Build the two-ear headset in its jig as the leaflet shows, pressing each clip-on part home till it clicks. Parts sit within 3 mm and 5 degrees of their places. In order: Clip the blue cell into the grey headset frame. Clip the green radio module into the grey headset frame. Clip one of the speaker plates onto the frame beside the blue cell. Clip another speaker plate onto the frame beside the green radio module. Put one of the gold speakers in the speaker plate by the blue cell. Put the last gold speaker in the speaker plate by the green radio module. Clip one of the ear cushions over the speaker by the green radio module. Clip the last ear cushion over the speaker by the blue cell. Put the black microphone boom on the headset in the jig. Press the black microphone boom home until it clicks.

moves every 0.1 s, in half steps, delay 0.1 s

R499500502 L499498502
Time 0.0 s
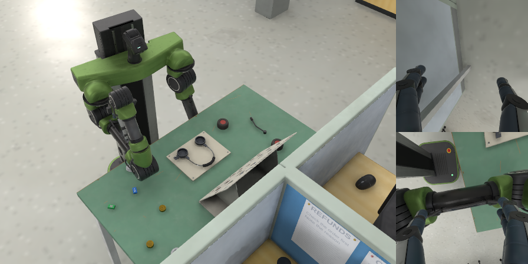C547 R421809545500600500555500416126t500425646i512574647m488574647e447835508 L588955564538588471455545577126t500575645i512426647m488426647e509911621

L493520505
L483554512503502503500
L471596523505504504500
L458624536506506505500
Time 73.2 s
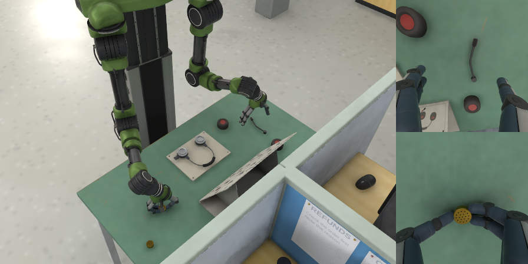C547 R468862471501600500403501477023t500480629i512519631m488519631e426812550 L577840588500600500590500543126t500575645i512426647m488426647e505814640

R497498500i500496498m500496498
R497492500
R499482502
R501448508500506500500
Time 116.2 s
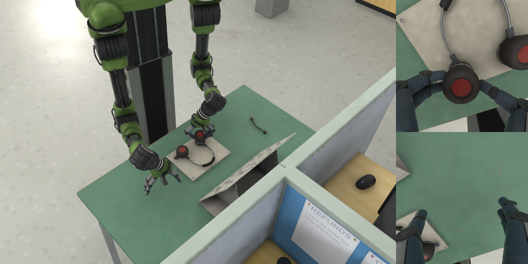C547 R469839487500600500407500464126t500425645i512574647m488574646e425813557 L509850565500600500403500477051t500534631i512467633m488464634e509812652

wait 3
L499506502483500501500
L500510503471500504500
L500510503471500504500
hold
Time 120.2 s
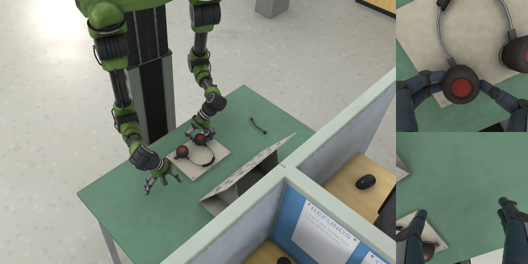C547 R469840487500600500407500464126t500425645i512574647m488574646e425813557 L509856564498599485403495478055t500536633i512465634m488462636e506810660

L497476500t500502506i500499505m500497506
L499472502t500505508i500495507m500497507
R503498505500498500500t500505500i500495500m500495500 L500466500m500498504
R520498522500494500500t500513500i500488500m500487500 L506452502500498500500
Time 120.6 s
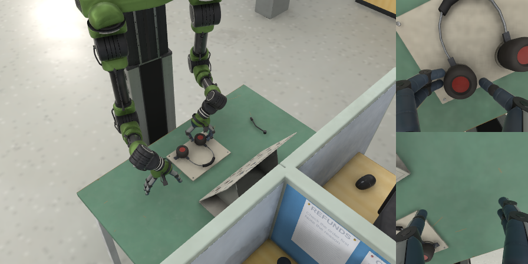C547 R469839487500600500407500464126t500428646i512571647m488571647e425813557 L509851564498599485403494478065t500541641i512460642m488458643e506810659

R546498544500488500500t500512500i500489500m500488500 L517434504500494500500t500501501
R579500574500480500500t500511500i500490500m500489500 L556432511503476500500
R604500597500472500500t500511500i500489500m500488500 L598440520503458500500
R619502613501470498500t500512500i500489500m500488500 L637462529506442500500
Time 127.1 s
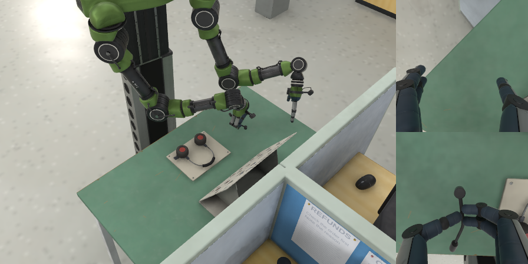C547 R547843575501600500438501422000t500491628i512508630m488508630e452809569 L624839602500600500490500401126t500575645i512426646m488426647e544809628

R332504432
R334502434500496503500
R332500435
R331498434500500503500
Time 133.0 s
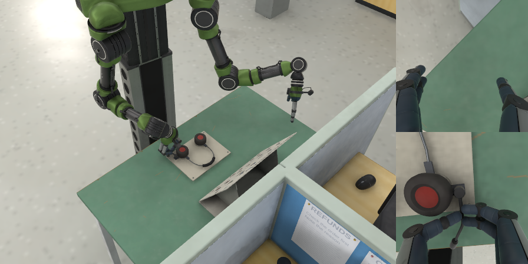C547 R473857546500600500425500434000t500491629i512508630m488507630e397809593 L624839602500600500490500401126t500575645i512426646m488426647e544809628

hold
R497502500
hold
hold
hold
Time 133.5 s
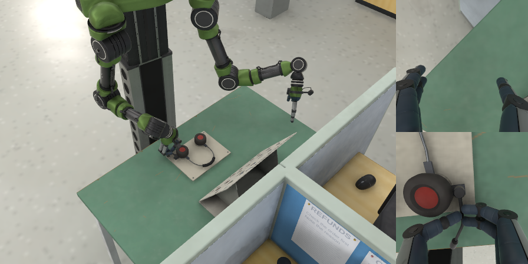C547 R473857546500600500425500434000t500491629i512508630m488507630e397809594 L624839602500600500490500401126t500575645i512426646m488426647e544809628

hold
hold
R499500502
R499502502
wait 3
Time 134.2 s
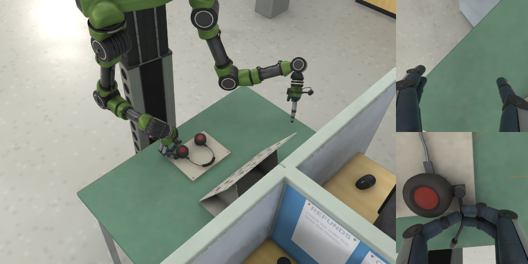C547 R473857546500600500425500434000t500491629i512508630m488507630e397809593 L624839602500600500490500401126t500575645i512426646m488426647e544809628

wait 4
R497500500t500503498i500498499m500498499
R497502500t500499500i500499500m500499500
R497500500t500498500i500502500m500502500
R499496502t500497500i500503500m500503500
R497486500t500496500i500504500m500505500
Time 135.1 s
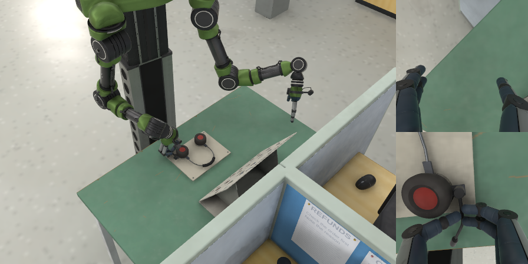C547 R473858546500600500425500434002t500489629i512509630m488508630e397809594 L624839602500600500490500401126t500575645i512426646m488426647e544809628

R497474500t500496500i500505500m500506500
R497458500t500496500i500504500
R497448500i500503500
R497456500
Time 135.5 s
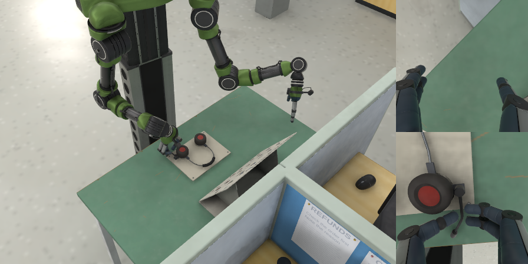C547 R473852546500600500425500434013t500484629i512514630m488514630e398809593 L624839602500600500490500401126t500575645i512426646m488426647e544809628

hold
hold
hold
hold
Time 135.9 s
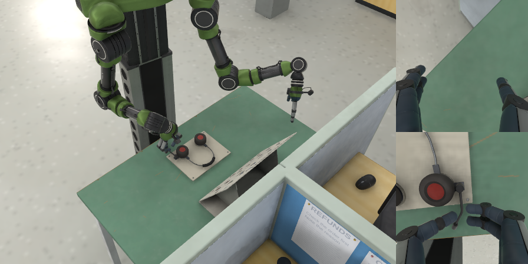C547 R473849546500600500425500434014t500484629i512515630m488514630e398810593 L624839602500600500490500401126t500575645i512426646m488426647e544809628

Rm500501500
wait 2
R500486500501500498500
R506474502t500495500i500505500m500505500
R527466505504498495500t500487500i500513500m500513500
R549472510505496494500t500480506i500521506m500521506
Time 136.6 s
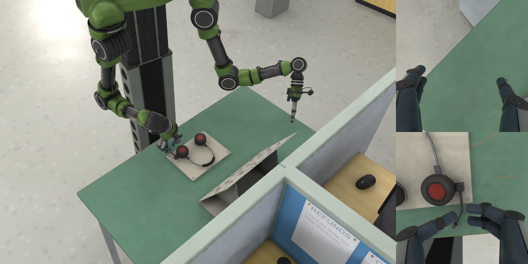C547 R474847546501600500425501434019t500481629i512517630m488517630e399810591 L624839602500600500490500401126t500575645i512426646m488426647e544809628

R569480511508496491500t500475516i500522515m500521515
R576490512509498492500t500473515i500524514m500523514
R579498511509500492500t500476509i500528509m500528509
R576506512509500492500t500474503i500524504m500525504
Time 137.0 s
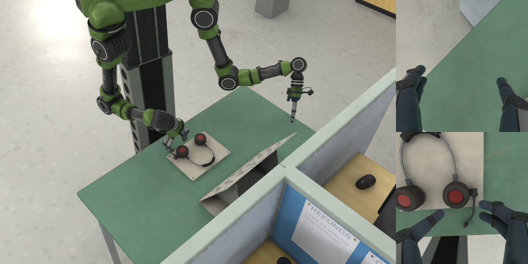C547 R487844548505600505426507433085t500447645i512549646m488549646e405812584 L624839602500600500490500401126t500575645i512426646m488426647e544809628

R559514510506500492500t500479501i500523501m500524501
R537522505505500494500
R517524501t500493499i500508499m500508499
R506522500m500503500
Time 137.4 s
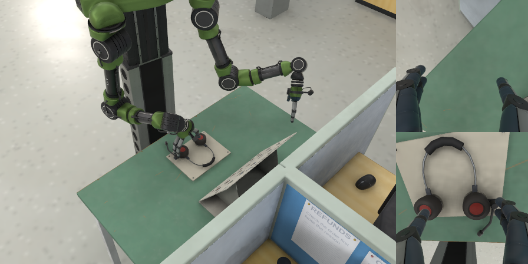C547 R495846549508599508427511433126t500427646i512572647m488572647e408813580 L625839602500600500490500401126t500575645i512426646m488426647e544809628

R500516500m500501500
R497514500500500497500i500501500
R497512500
R497512500
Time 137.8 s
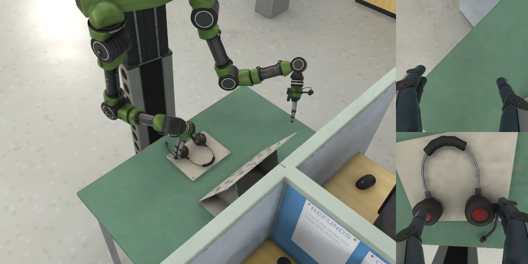C547 R495849549509599508427512433126t500425645i512574647m488575646e408813580 L624839603500600500490500401126t500575645i512426646m488426647e544809628

R497514500501500498500
R496516502m500498501
hold
R494514500m500497502
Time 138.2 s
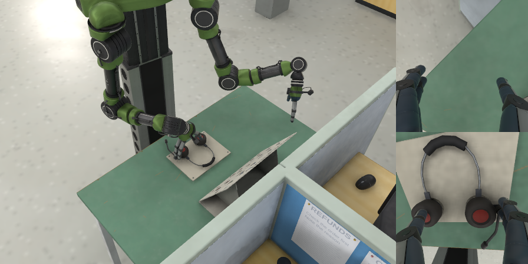C547 R496849549509599507427511433126t500425645i512574647m488576645e408813580 L624839603500600500490500401126t500575645i512426646m488426647e544809628

R494504500t500500501m500496502
R494492500501500498500
R496482502m500496502
R494468500m500496502
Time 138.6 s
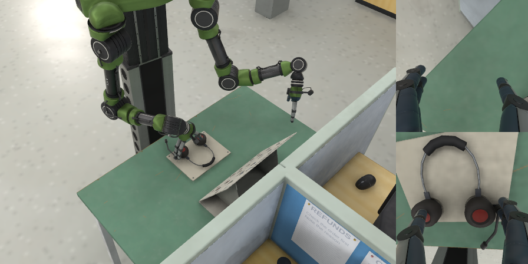C547 R495849549508599508427511433126t500424646i512574647m488573647e408813580 L624839602500600500490500401126t500575645i512426646m488426647e544809628

R493442496498498499500m500499501
R484422484494496500500m500501499
R461422447489498501500m500502499
R435434406485504503500
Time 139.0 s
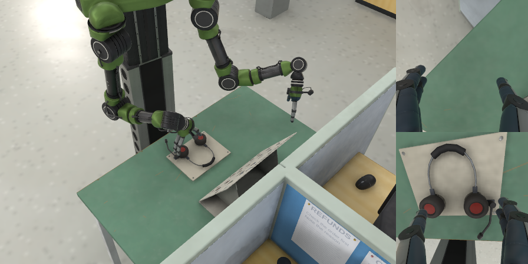C547 R493838546509599505428510432126t500425646i512574647m488573647e410814579 L624839603500600500490500401126t500575645i512426646m488426647e544809628

R419458375480512502500t500500499
R416478370479516500500
R425492393483514501500
R437498426491510505500
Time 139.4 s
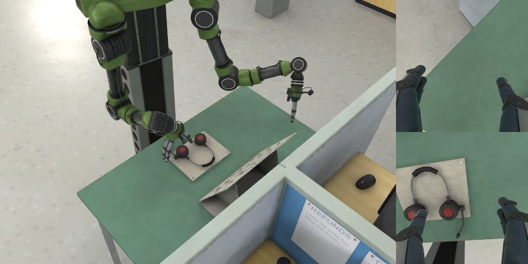C547 R481833527509599495423503436126t500425645i512574647m488574647e414814580 L624839602500600500490500401126t500575645i512426646m488426647e544809628

R458500460495506506500
hold
R491500495
hold
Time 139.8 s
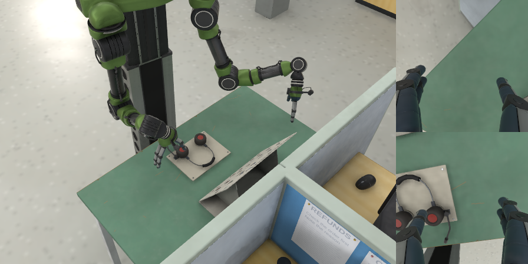C547 R476833521506600493421500438126t500425645i512574647m488574647e415814580 L624839602500600500490500401126t500575645i512426646m488426647e544809628

hold
hold
hold
hold
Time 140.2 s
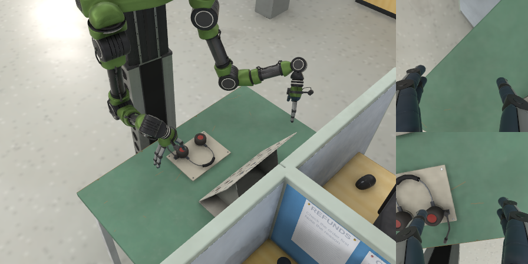C547 R475833522506600492421500438126t500425645i512574647m488574647e415814580 L624839602500600500490500401126t500575645i512426646m488426647e544809628

hold
R499500502
hold
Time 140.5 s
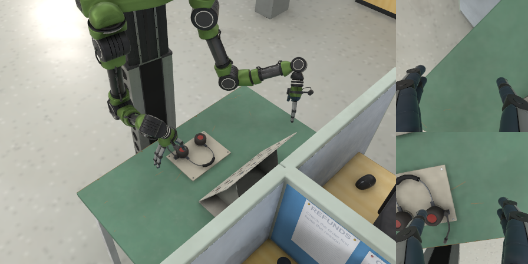C547 R475833522506600492421500438126t500425645i512574647m488574647e415814580 L624839602500600500490500401126t500575645i512426646m488426647e544809628

hold
R497500500
done
